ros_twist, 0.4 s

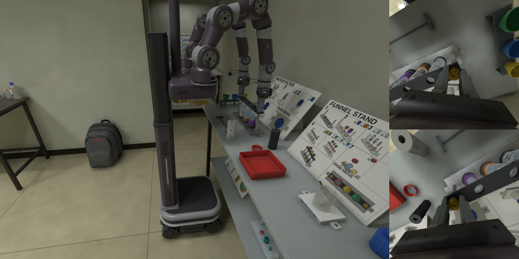R 385 -137 156, 0 0 -100, 30 95 0, 27. L 383 142 156, 0 0 -100, 55 83 0, 27. Base. Camera -114 -1056 533, 13 88 -46, 99 -14 0

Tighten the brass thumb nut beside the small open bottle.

right_twist: {linear: {x: -0.001, y: 0.004, z: 0.002}, angular: {x: 0.01, y: 0.02, z: -0.62}}
right_gripper: {position: 0.017}
left_twist: {linear: {x: 0.002, y: -0.002, z: 0.002}, angular: {x: -0.01, y: 0.00, z: -0.61}}
left_gripper: {position: 0.017}
cmd_vel: {linear: {x: 0.000, y: 0.000}, angular: {z: 0.000}}
